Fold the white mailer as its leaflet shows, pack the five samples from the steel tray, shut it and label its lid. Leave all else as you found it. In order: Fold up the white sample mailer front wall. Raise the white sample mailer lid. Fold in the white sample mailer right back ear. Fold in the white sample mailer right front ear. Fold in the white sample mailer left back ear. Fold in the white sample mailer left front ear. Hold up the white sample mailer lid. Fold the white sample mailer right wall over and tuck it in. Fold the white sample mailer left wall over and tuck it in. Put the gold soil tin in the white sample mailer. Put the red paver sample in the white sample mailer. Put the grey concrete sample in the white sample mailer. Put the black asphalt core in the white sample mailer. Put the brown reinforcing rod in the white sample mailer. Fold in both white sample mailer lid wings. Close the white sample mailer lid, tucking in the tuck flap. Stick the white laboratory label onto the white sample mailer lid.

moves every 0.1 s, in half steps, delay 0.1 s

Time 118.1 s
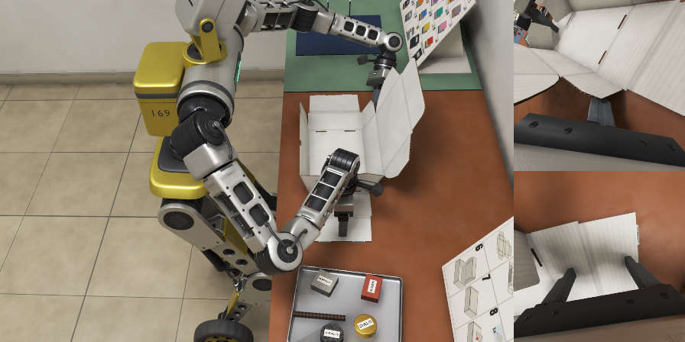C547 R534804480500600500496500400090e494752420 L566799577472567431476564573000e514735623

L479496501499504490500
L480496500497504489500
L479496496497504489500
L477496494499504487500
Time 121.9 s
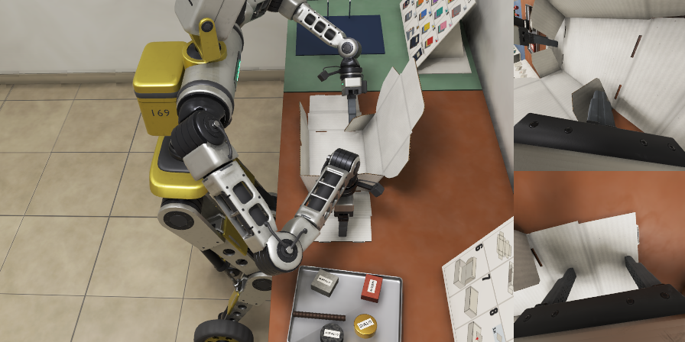C547 R534804480500600500496500400090e494752420 L550794562498572431503569572000e496729639

L505502534499510507500
L510502535500506511500
L510504535499502513500
L496504538499498504500
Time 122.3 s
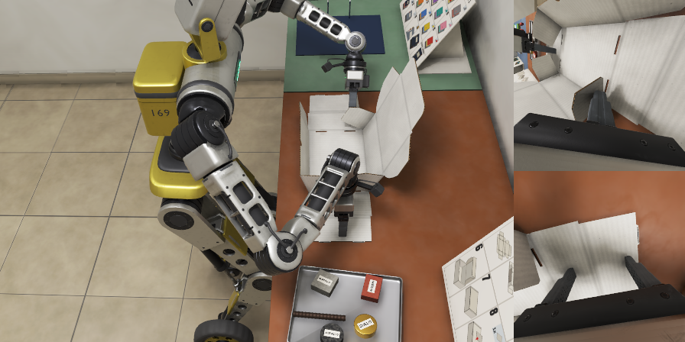C547 R534804480500600500496500400090e494752420 L551794570489571430504570571000e497730638

L479504541499496496500
L471504542499494493500
L469504539497494494500
L467504535497492494500
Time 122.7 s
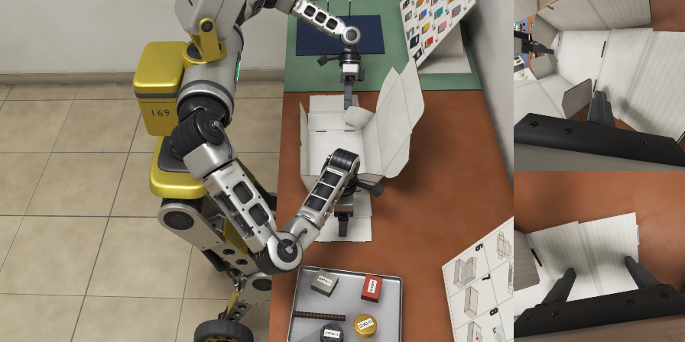C547 R534804480500600500496500400090e494752420 L546794579493570429503571570000e488725643

L463504531499490496500
L459506524499488499500
L456508521497486500500
L455508520497486500500
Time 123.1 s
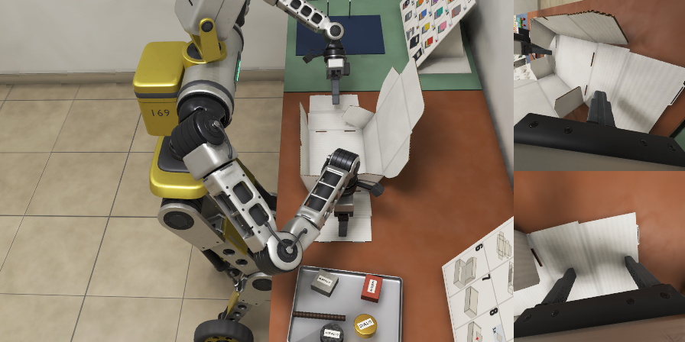C547 R535804480500600500496500400090e494752420 L538795585501569428500572569000e479718648

L455508520497486500500
L455510520497486500500
L455510520499486501500
L455508511499484501500
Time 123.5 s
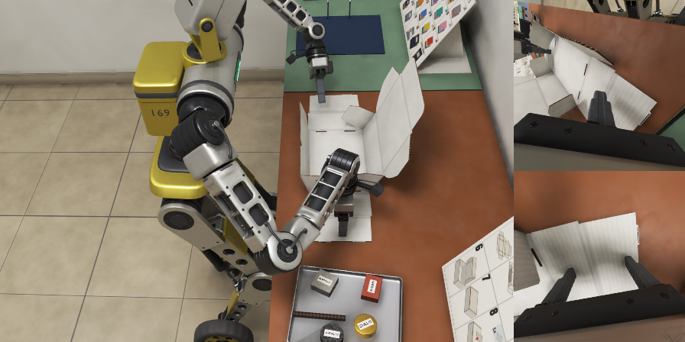C547 R535804480500600500496500400090e494752420 L527797590509568427492574567000e472710650

L453508504499484501500
L452508500499484501500
L453508496500484500500
L463508488500488500500
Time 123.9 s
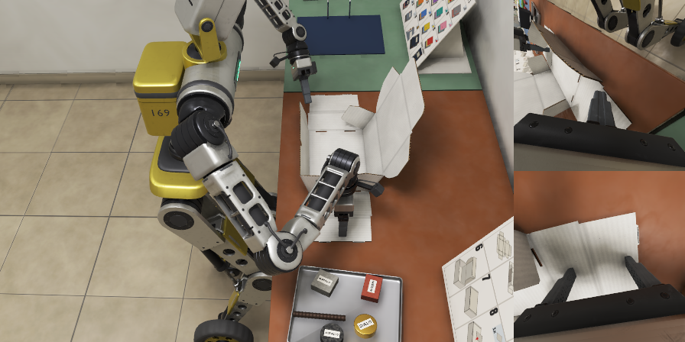C547 R535804480500600500496500400090e494752420 L517798591518567428484574565000e468703650

L473506481500492500500
L485506476
L492504472
L493506470
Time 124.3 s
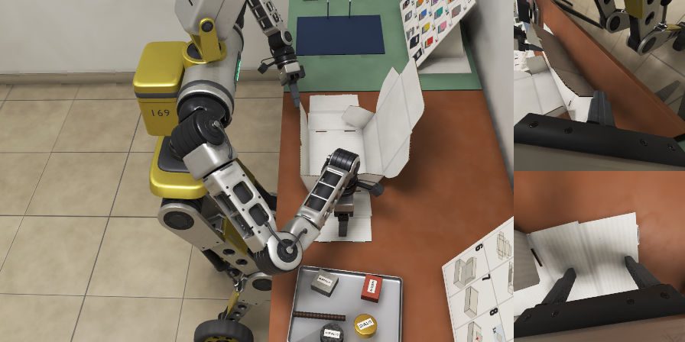C547 R535804480500600500496500400090e494752420 L511799586522567429481574564000e467703650

L495506469
L494506472
L496506473
L497504483
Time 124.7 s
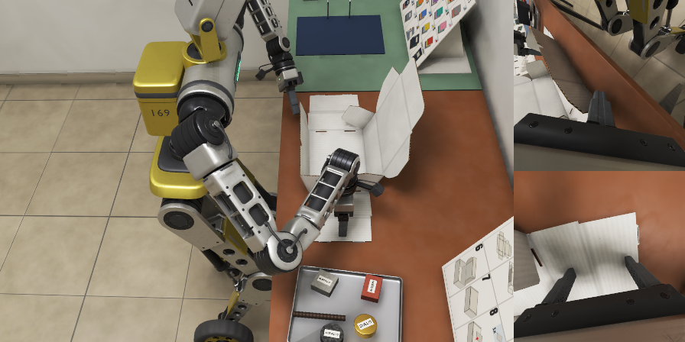C547 R535804480500600500496500400090e494752420 L509801579522567429481574564000e468706650

hold
hold
hold
L513498501
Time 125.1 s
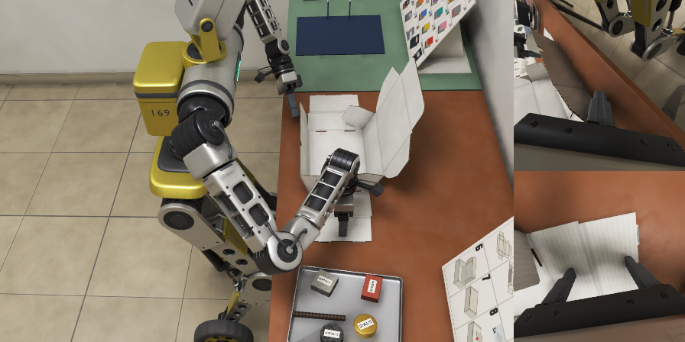C547 R535804480500600500496500400090e494752420 L509801579522567429481574564000e469706650

L524494504501502501500
L528494503
L527494502499504501500
L528494500500504500500
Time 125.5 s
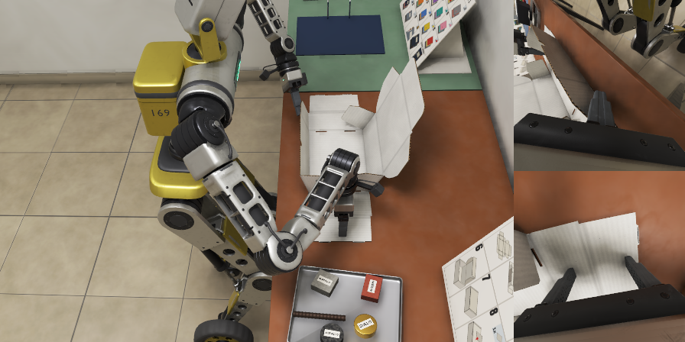C547 R535804480500600500496500400090e494752420 L514799579520567429482574565000e469706650

L528494500501504501500
L527494499501506501500
L528494497503506500500
L527494493503506500500
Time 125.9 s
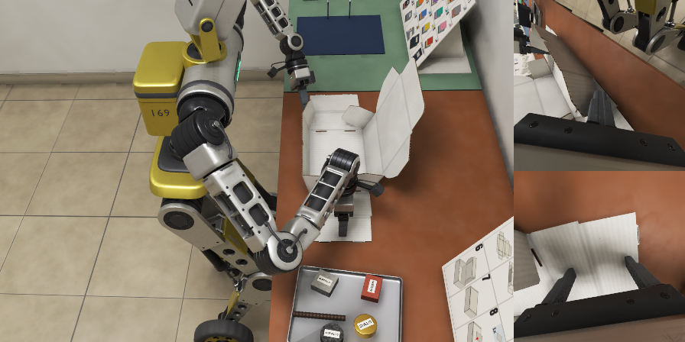C547 R535804480500600500495500400090e494752420 L519798579517568429484573566000e471708650

L526494489501506501500
L526494489501506501500
L524496487503506500500
L520496483503506500500
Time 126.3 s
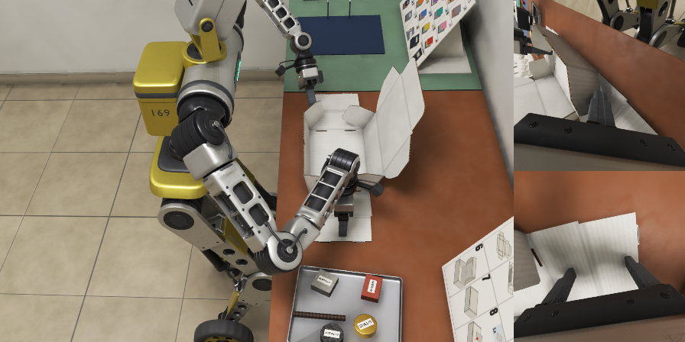C547 R535804480500600500495500400090e494752420 L524796577513570429487572568000e473712649

L518496479501506501500
L518496479501506501500
L517498477503508500500
L514498477503508500500
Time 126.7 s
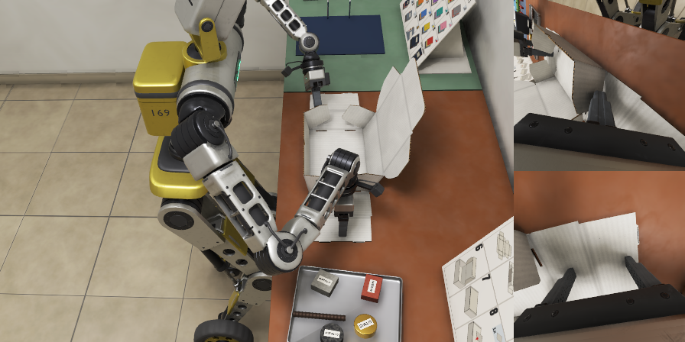C547 R535804480500600500495500400090e494752420 L528795571508571430491570570000e476716649

L510498476503506500500
L509500475501506499500
L506500472500508500500
L504500473501508501500
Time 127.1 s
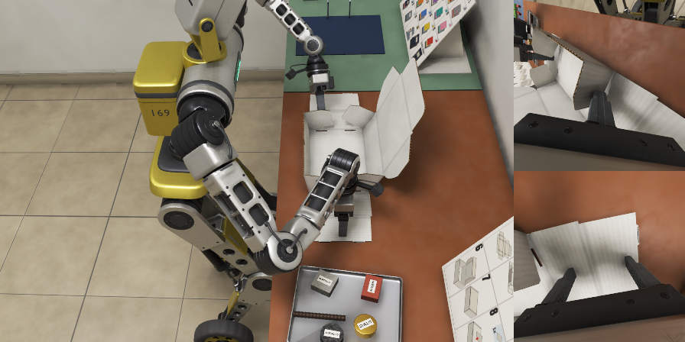C547 R535804480500600500495500400090e494752420 L529795567505572430495570571000e480720647

L503500472503508500500
L497502472503508500500
L493502473503508500500
L492504475501508501500
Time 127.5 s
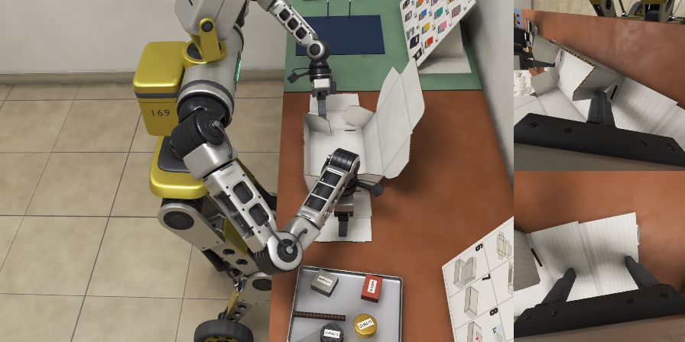C547 R535804480500600500495500400090e494752420 L528795561501573432499568573000e483723646

L490506476501508501500
L487506476503508500500
L485506479503506500500
L490504487501504501500
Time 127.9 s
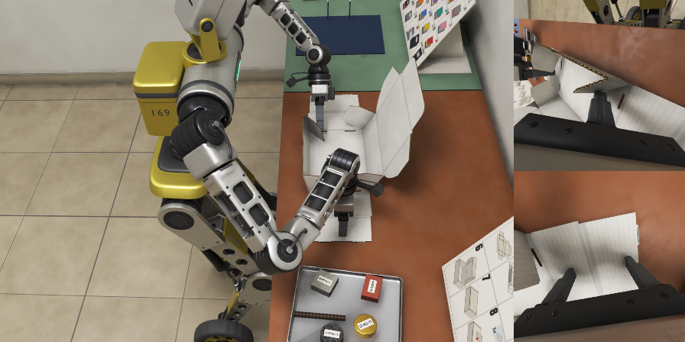C547 R535804480500600500495500400090e494752420 L525796556497574433503567574000e485726644

hold
hold
hold
hold
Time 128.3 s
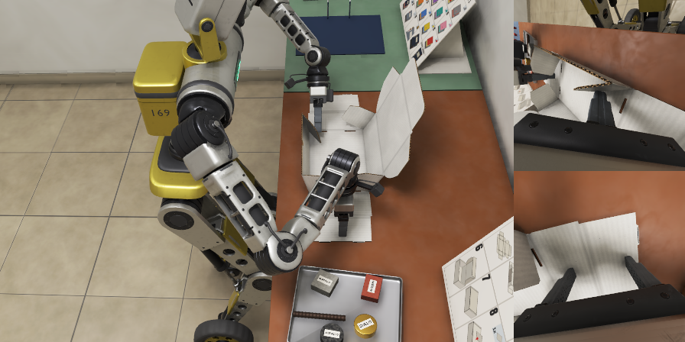C547 R535804480500600500495500400090e494752420 L524796556496574433504567574000e485726644

hold
hold
L511500509499496499500
L518496518497492500500
L520496526497492500500
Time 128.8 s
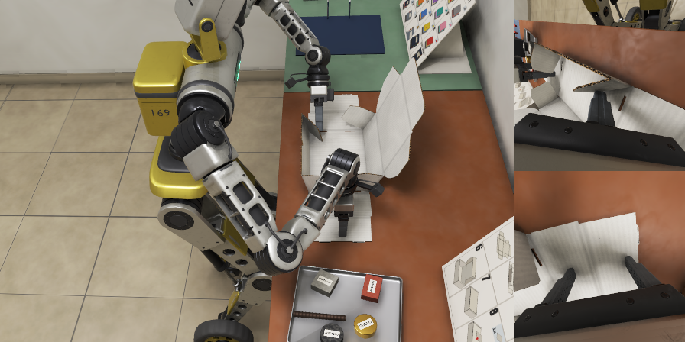C547 R535804480500600500495500400090e494752420 L526795558499574432502568574000e484725645

L518498530497490500500
L513498533497490500500
L508500534497490500500
L503502534497488500500
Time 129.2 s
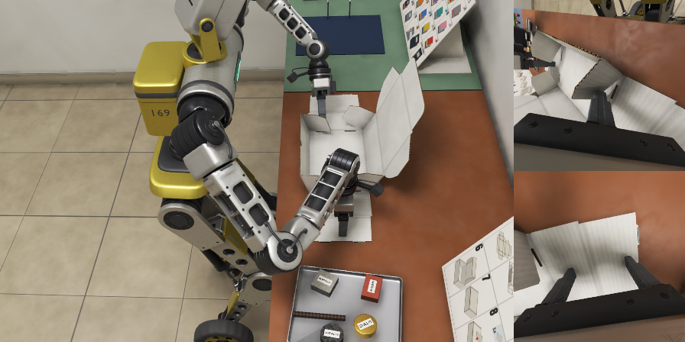C547 R535804480500600500495500400090e494752420 L529795565504572431497569572000e481721647

L500502534496488501500
L501498533494488506500
L505496534493490510514
L513488533490490518509
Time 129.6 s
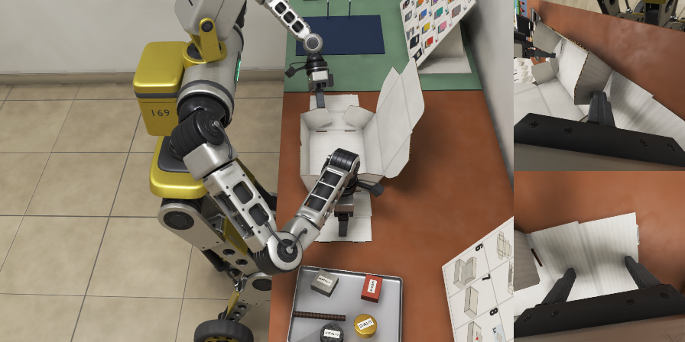C547 R535804480500600500495500400090e494752420 L529794572508569428488572569009e477717648

L521482530487488524504
L527478527484488527500
L528478526486488528506
L528478526486488528500
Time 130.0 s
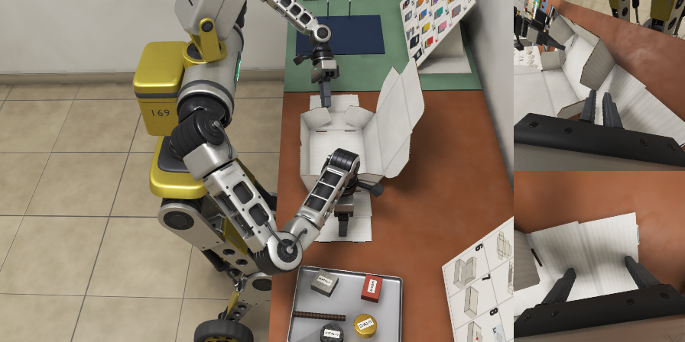C547 R535804480500600500495500400090e494752420 L534789579502563422468574559019e478717648

L527476524484488527505
L527476524484488527500
L528476526484490527506
L528476526486490528500
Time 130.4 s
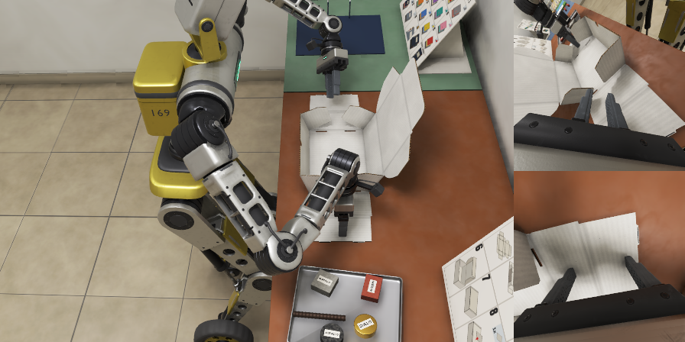C547 R535804480500600500495500400090e494752420 L540783585496552414446571545030e480720647

L530478524486488528500
L531482511490488530500
L533484499494490531507e530512490
L533486493497492531500
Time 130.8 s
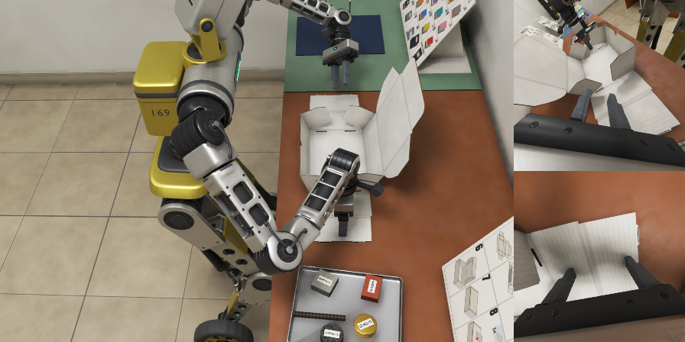C547 R535804480500600500495500400090e494752420 L545779587493545411430561536037e485723645

L534486495497490531500
R499524499 L533488493496490533500
L534486492496490533506
L535484493497492531500
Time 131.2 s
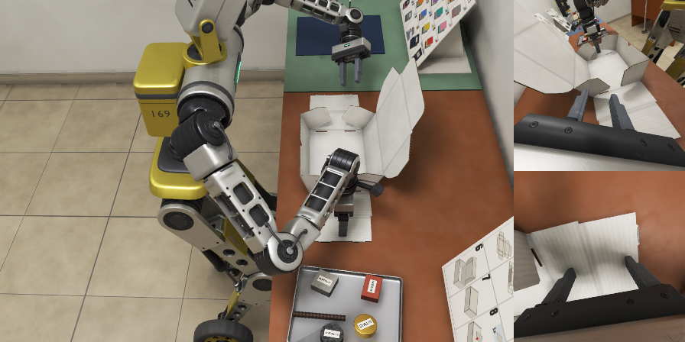C547 R535804480500600500495500400090e494752420 L552776586489540409415543529043e492726642

L534484495497492531500
L534486492496490533500
L534486492496490533507
L535486493497490531500
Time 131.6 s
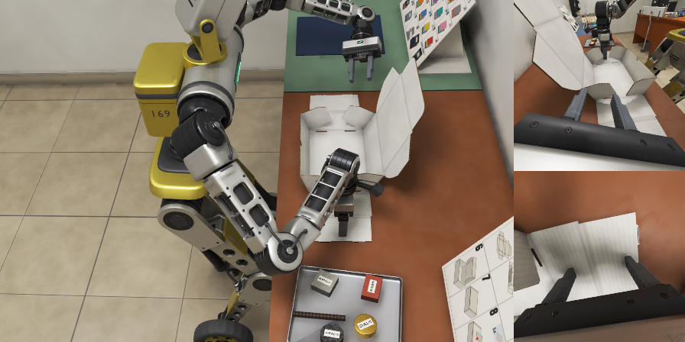C547 R535804480501600500495500400090e494752420 L559772584486535407405522522050e499729638

L535486493497490531500e531516475
L535486493497490531500e528520472
L535486493496490533507e530520470
R499526499 L535486493496490533500
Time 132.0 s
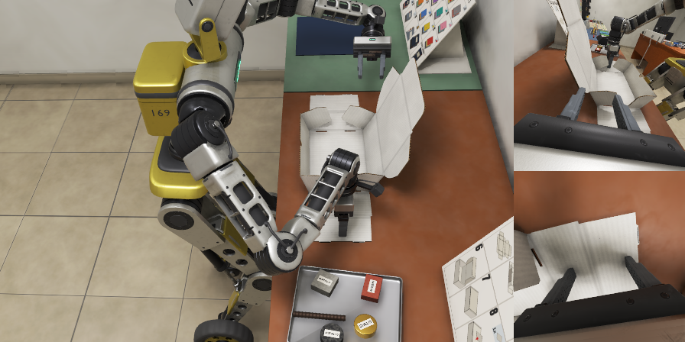C547 R535804480501600500495500400090e494752420 L566768583486529405401499515057e506733632

L535486493497492531500
L535486493497492531500
L535486493496490533507
L535486493496490533500
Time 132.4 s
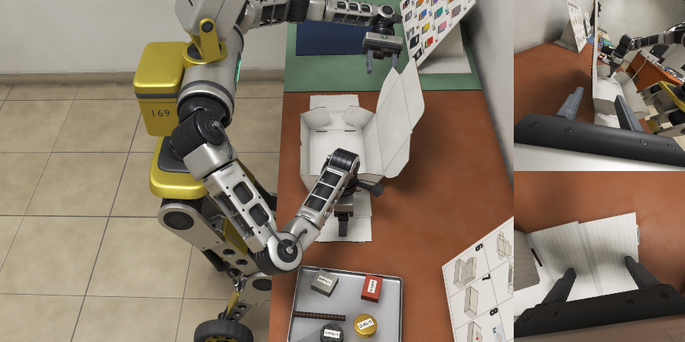C547 R535804480501600500495500400090e494752420 L574764582486522403404473508064e513733625

L533486493497492528500
L521492496498494518500
L510498499
hold
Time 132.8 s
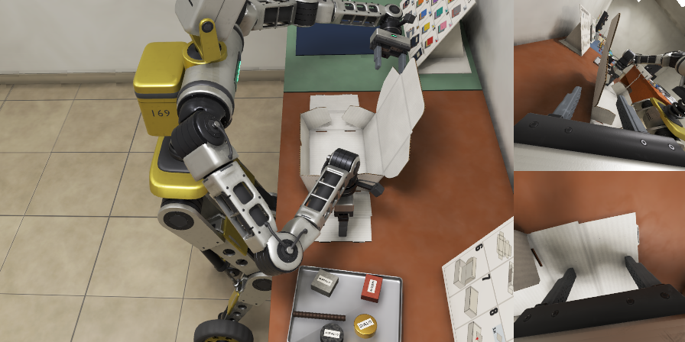C547 R535804480501600500495500400090e494752420 L578763581487519403408462505064e517733620

hold
hold
hold
L500506480e492516503
L497510463e484524504
